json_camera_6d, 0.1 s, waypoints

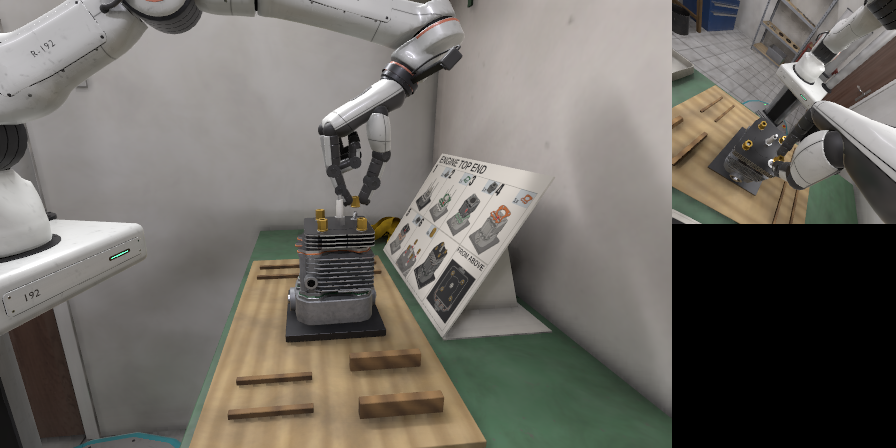R 31 -51 610, 1 96 28, -99 5 -13, 1, tips 21 49 176, 23 78 178, 9 64 89, -14 60 80, -31 59 72. Base. Camera 1144, -1 -96 -28
{"arm": {"position": [0.031, -0.051, 0.610], "rotation": [0.135, 0.274, -0.952, -0.991, 0.050, -0.127], "gripper": 0.001, "thumb": [0.021, 0.049, 0.176], "index": [0.023, 0.078, 0.178], "middle": [0.009, 0.064, 0.089], "ring": [-0.014, 0.060, 0.080], "little": [-0.031, 0.059, 0.072]}, "base": [0.000, 0.000, 0.000]}

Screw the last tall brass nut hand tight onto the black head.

{"arm": {"position": [0.031, -0.048, 0.611], "rotation": [0.135, 0.273, -0.953, -0.991, 0.049, -0.126], "gripper": 0.000, "thumb": [0.023, 0.062, 0.173], "index": [0.025, 0.066, 0.174], "middle": [0.009, 0.064, 0.089], "ring": [-0.014, 0.062, 0.079], "little": [-0.030, 0.058, 0.073]}, "base": [0.000, 0.000, 0.000]}
